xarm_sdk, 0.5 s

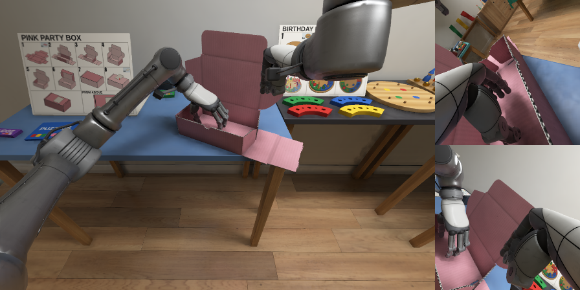R 578 -120 1004, 42 7 -91, 89 16 42, 0, tips 22 47 87, 19 51 134, 7 47 81, -11 43 71. L 673 28 830, 16 -11 -98, 37 93 -5, 66, tips 12 -10 134, 25 -92 136, 6 -92 135, -11 -93 132. Base. Head 0 41. Camera 139 -1 1207, 75 0 -66, 0 -100 0
right.set_servo_cartesian([578.4, -120.1, 1004.5, 154.9, 0.1, 100.2])
right.set_gripper_position(0)
right.move_thumb(22.5, 47.4, 86.7)
right.move_index(19.0, 51.1, 134.4)
right.move_middle(6.6, 46.8, 80.5)
right.move_ring(-10.8, 43.4, 71.1)
left.set_servo_cartesian([673.3, 28.1, 829.7, -177.3, 10.9, 159.0])
left.set_gripper_position(541)
left.move_thumb(11.9, -9.8, 133.6)
left.move_index(24.8, -91.9, 135.6)
left.move_middle(6.4, -92.0, 135.4)
left.move_ring(-11.2, -93.3, 131.5)
base.move(0.0, 0.0, 0.0)
head.move(-0.1, 41.3)

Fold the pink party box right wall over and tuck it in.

right.set_servo_cartesian([579.6, -119.4, 1003.5, 155.1, 0.2, 100.2])
right.move_thumb(23.0, 47.9, 86.2)
right.move_index(18.2, 51.7, 134.1)
right.move_middle(6.6, 46.8, 80.4)
right.move_ring(-10.8, 43.4, 71.0)
left.set_servo_cartesian([673.3, 30.1, 825.8, -177.3, 11.0, 159.0])
left.set_gripper_position(540)
left.move_thumb(11.5, -10.2, 133.5)
left.move_index(24.8, -92.1, 135.6)
left.move_middle(6.4, -91.9, 135.4)
left.move_ring(-11.2, -93.1, 131.5)
